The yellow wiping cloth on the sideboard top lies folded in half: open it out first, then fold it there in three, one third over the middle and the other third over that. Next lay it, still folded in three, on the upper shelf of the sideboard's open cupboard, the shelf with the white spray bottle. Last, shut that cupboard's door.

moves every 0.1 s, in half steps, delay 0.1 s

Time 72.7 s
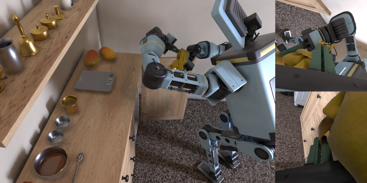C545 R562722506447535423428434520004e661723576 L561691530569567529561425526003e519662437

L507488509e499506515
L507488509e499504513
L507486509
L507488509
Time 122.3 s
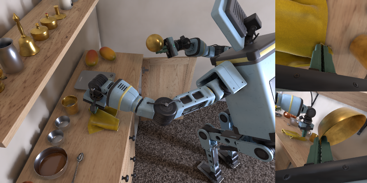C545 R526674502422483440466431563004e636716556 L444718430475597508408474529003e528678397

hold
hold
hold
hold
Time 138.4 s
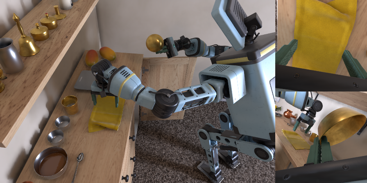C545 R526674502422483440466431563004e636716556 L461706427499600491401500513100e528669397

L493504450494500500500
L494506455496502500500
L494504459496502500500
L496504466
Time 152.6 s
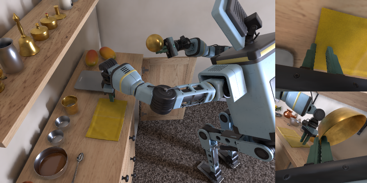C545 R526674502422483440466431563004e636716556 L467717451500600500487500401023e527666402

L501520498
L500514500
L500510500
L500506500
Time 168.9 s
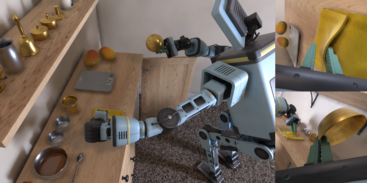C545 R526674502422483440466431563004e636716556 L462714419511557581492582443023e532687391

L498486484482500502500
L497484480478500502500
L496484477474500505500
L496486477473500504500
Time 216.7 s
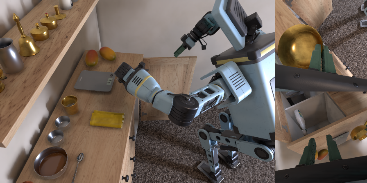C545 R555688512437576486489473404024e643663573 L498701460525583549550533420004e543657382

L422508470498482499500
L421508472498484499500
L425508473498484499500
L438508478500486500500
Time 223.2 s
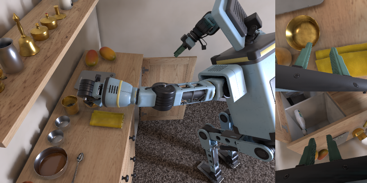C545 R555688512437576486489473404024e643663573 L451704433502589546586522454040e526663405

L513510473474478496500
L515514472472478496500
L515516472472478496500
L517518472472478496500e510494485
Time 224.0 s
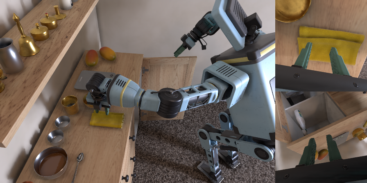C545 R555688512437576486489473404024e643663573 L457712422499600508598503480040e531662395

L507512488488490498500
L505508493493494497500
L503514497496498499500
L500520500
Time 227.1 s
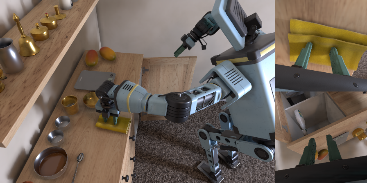C545 R555688512437576486489473404024e643663573 L467720414500600500596500471040e539658386

L512502492500508500500
L518502488500508500500
L520502486500510500500
L523502485500512500500
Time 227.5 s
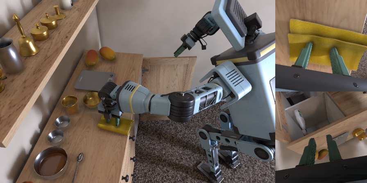C545 R555688512437576486489473404024e643663573 L471720412499600500593500464040e542655384

L523502485501512498500
L523502485501512498500
L520502486500512500500
L520500486500512500500
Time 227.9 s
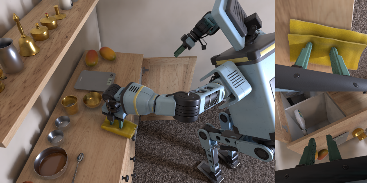C545 R555688512437576486489473404024e643663573 L475720409500600500590500457040e545653382

L518502488500510500500
L514502491500508500500
L511502494
L508502497499504497500
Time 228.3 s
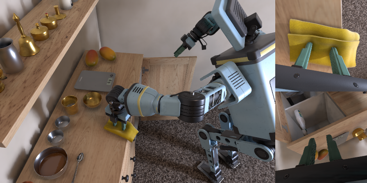C545 R555688512437576486489473404024e643663573 L479720407499600500587501451040e550650379

L503502497
L501502498500500500500
hold
hold
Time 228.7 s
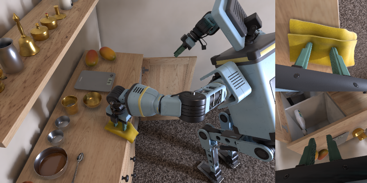C545 R555688512437576486489473404024e643663573 L479720407500600500587500450040e550650379

hold
L499492502
L499482502501498503500
L500474500505494508500
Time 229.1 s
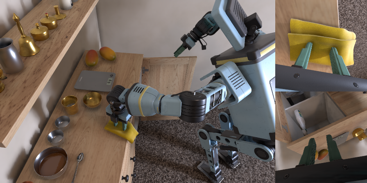C545 R555688512437576486489473404024e643663573 L479718407499600500587501450040e551649379

L500470500509492514500
L494470493512490520500
L489476489513486522500
L485482483514486525500
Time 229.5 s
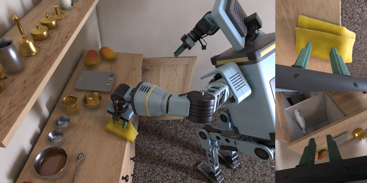C545 R555688512437576486489473404024e643663573 L479713406487599507589514457040e556647376

L480486479514486525500
L479486477514486525500
L479488477514486525500
L477490476516486525500
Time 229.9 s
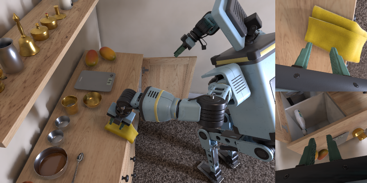C545 R555688512437576486489473404024e643663573 L474709401466593516588537471040e566647370

L475492475516486525500
L476492474514486525500
L478492474513486527500
L478492474513488527500
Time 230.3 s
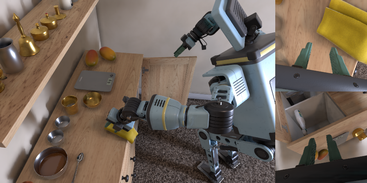C545 R555688512437576486489473404024e643663573 L469708395447582521581557485040e572650366

L476492474514488525500
L477494472514486525500
L477494472513486527500
L478494472513488527500
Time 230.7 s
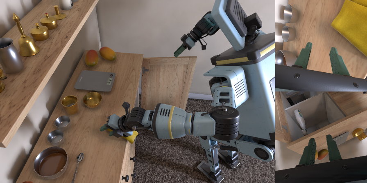C545 R555688512437576486489473404024e643663573 L463706389430568523569572499040e576654363

L480494473513488527500
L483494472513488527500
L484496470511488528500
L486498469509488527500
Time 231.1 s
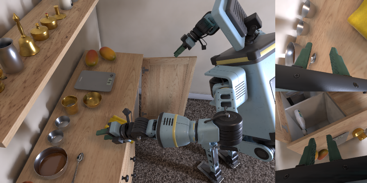C545 R555688512437576486489473404024e643663573 L459705383416550522553584512040e579657361

L496500473506488528500
L515500473498490527500
L533500474488494525500
L542500473482494523500
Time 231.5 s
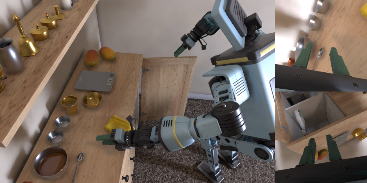C545 R555688512437576486489473404024e643663573 L462705377407532515534593514040e578645366

L545502477479496520500
L547502479479496516500
L550502483480496514500
L554502482478496513500
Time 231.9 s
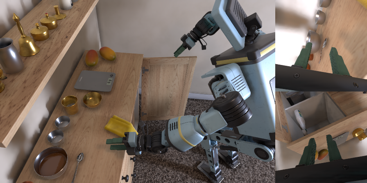C545 R555688512437576486489473404024e643663573 L471705373403523509523597502040e580640368

L556504483479498511500
L560504484483498511500e525488501
L564506490486500508500e510478512
L561514504494508504500e490474520
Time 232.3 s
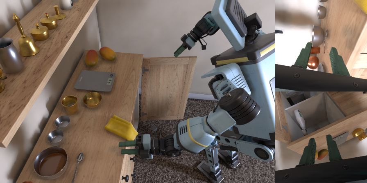C545 R555688512437576486489473404024e643663573 L484706370401515504515598488040e585637369

L552524520499516502500e473482520
L541532533504522500500e457492518
L534534541506526500500e446500518
L528532545506526500500e448508512
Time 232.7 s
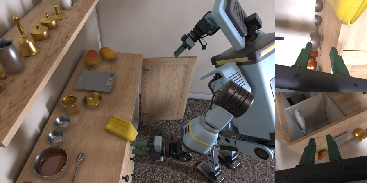C545 R555688512437576486489473404024e643663573 L496712376403514519512598487040e577633374

L524530548507526498500e464514503
L523530547508526497500
L521530547508526497500
L518526541508524497500
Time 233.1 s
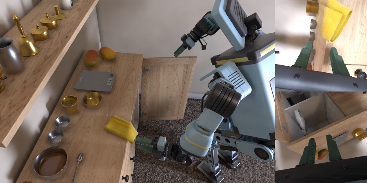C545 R555688512437576486489473404024e643663573 L501719386409514538511599490040e571637374

L515522534508520497500
L510518523505514498500
L506512517503510499500
L503506510
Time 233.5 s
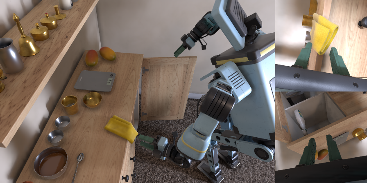C545 R555688512437576486489473404024e643663573 L504723392414514549512599493040e568640373

L501502503
hold
hold
L500504504500500500532
L499508508
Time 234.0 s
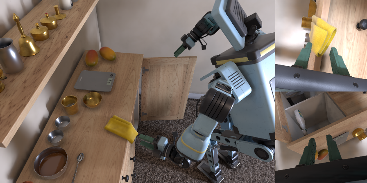C545 R555688512437576486489473404024e643663573 L504723392414514549512599493046e567641373

L493510508
L486510509
L480510512
L473506515
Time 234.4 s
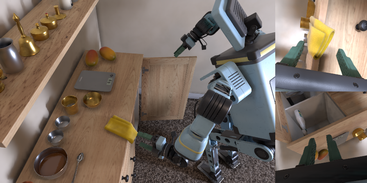C545 R555688512437576486489473404024e643663573 L501726395414514549512599493072e566643372

L465502519
L459500523
L461502524
L467500519
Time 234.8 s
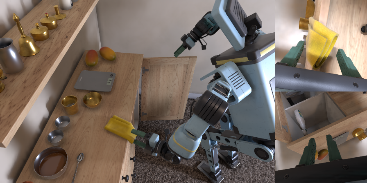C545 R555688512437576486489473404024e643663573 L493726399414514549512599493072e563645373

L475498514
L483498511
hold
L497500501
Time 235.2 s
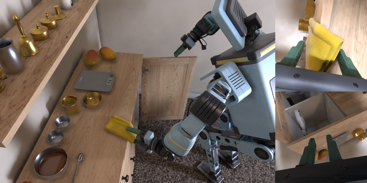C545 R555688512437576486489473404024e643663573 L489726402414514549512599493072e562645373

hold
hold
L500496500
L503490499
L506486496
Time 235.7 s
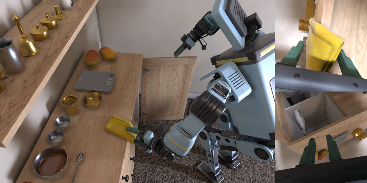C545 R555688512437576486489473404024e643663573 L489725402414514549512599493072e562644373

L507486494
L508486495
L511486494
L511486494
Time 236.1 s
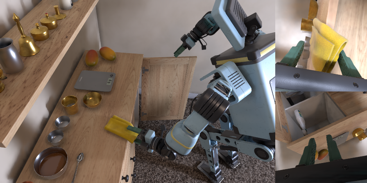C545 R555688512437576486489473404024e643663573 L491722401414514549512599493072e564642374

L508488495
L503492497
hold
L500500500
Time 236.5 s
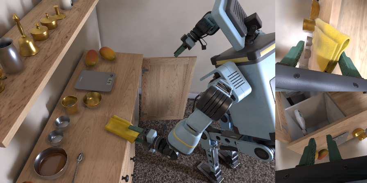C545 R555688512437576486489473404024e643663573 L492720400414514549512599493072e566640374

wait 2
L500502500500500500497
L503502499
L503502497500500500497
L503502497
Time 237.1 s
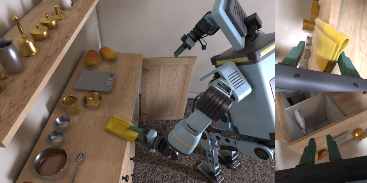C545 R555688512437576486489473404024e643663573 L492720399414514549512599493066e566640374

L503504499500500500497
hold
L499502502500500500497
hold
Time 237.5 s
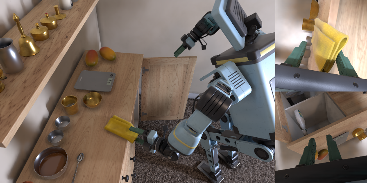C545 R555688512437576486489473404024e643663573 L493721399414514549512599493060e566640374

L500500500500500500497
hold
L500500500500500500497
L500500500
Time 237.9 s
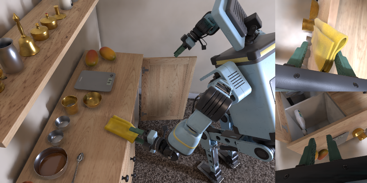C545 R555688512437576486489473404024e643663573 L493721399414514549512599493057e566640374

L500500500500500500497
hold
L500500500500500500497
hold
